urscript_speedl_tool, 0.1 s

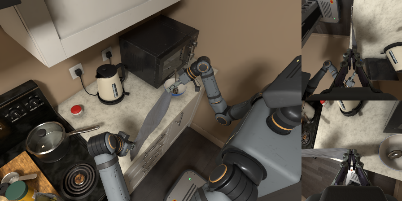R 135 714 668, -62 79 0, 45 36 82, 2. L -56 685 316, 30 86 41, -83 3 56, 2. Camera 1816, 3 78 63, 100 -4 0

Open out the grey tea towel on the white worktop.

speedl(in_tool([-0.054, 0.000, -0.100, 0.01, 0.03, 0.31]), a=5) # right
rq_move(255) # right
speedl(in_tool([0.014, -0.034, -0.004, 0.39, -0.48, -0.16]), a=5) # left
rq_move(255) # left
